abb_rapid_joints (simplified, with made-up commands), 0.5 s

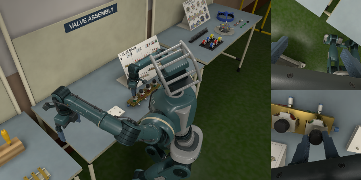R joints 85 55 -79 129 93 -98 -112, 343 -192 915, -1 0 -100, -10 99 0, 27. L joints -9 136 19 78 134 -103 5, 395 427 1189, 0 0 -100, 0 -100 0, 110. Torso joints 321. Base. Camera -145 960 2039, 29 -69 -66, -92 -38 0
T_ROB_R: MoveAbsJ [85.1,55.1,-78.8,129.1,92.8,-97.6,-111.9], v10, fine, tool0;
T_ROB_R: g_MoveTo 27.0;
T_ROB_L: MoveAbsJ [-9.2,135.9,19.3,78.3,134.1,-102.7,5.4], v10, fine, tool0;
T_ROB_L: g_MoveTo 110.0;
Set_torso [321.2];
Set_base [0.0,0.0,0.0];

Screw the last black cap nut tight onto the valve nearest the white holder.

T_ROB_R: MoveAbsJ [82.5,55.3,-79.4,129.5,89.8,-96.6,-137.9], v40, fine, tool0;
T_ROB_R: g_MoveTo 20.5;
T_ROB_L: MoveAbsJ [-9.1,135.9,19.3,78.4,134.0,-102.6,5.5], v10, fine, tool0;
Set_base [0.1,0.1,0.0];
